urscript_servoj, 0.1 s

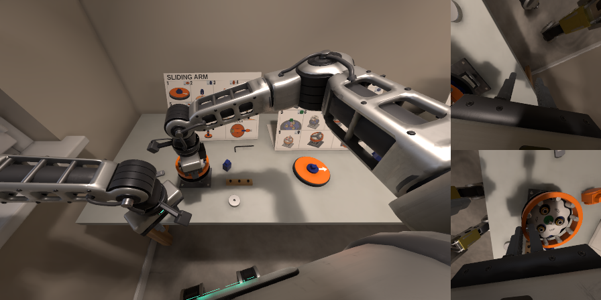R joints 89 11 -106 94 -93 74 -10, 401 12 114, 2 0 -100, 100 7 2, 14. L joints 83 35 -109 130 -110 76 -46, 280 100 92, 0 0 -100, -59 81 0, 40. Torso joints 459. Base. Head -14 49. Camera 116 -19 530, 64 -16 -75, -25 -97 0
servoj([1.5524, 0.1938, -1.8475, 1.6400, -1.6272, 1.2892, -0.1795]) # right
rq_move(222) # right
servoj([1.4459, 0.6139, -1.9039, 2.2685, -1.9142, 1.3333, -0.7980]) # left
rq_move(162) # left
set_torso([0.459])
set_base([0.000, 0.000, 0.0000])
set_head([-0.2489, 0.8493])

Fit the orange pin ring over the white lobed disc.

servoj([1.5398, 0.1912, -1.8566, 1.6349, -1.6419, 1.2781, -0.1779]) # right
rq_move(255) # right
